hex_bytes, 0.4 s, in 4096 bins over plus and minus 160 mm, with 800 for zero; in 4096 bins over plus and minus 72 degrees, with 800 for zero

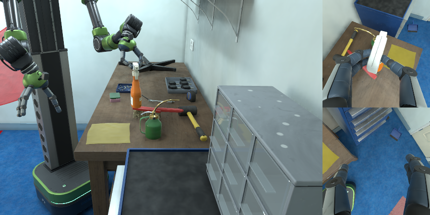R -439 390 833, 22 88 -42, -53 -26 -81, 126, tips 0 -75 146, 12 74 147, -12 74 147. L -119 290 1162, 38 75 -54, -89 14 -43, 19, tips 0 17 144, 12 -17 146, -12 -20 146. Camera 1481, 1 40 92, 100 -3 0

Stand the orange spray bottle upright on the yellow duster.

80080080080080080000080080080080080080080080080090BC65886800800800F79800800800800800800800800800
